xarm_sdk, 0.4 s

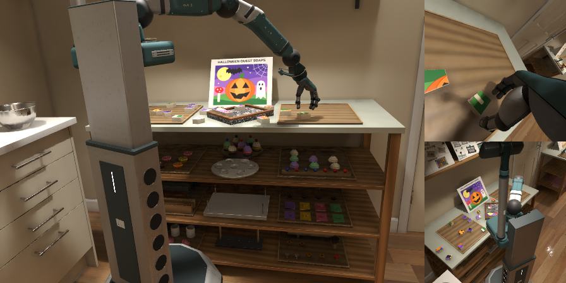R 612 -434 68, -14 6 -99, 80 -58 -15, 55, tips 15 12 124, 21 82 125, 4 82 126. Base. Camera -831 -954 402, 77 56 -31, 57 -82 -6
arm.set_servo_cartesian([612.3, -433.6, 68.0, -171.4, 2.1, 54.7])
arm.set_gripper_position(483)
arm.move_thumb(15.0, 12.1, 124.4)
arm.move_index(20.8, 81.6, 125.3)
arm.move_middle(3.9, 81.7, 125.7)
base.move(0.0, 0.0, 0.0)

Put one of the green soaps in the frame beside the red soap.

arm.set_servo_cartesian([614.2, -439.9, 67.8, -172.1, 2.1, 54.8])
arm.set_gripper_position(486)
arm.move_thumb(15.0, 11.9, 124.4)
arm.move_index(20.8, 81.8, 125.3)
arm.move_middle(4.0, 81.9, 125.8)
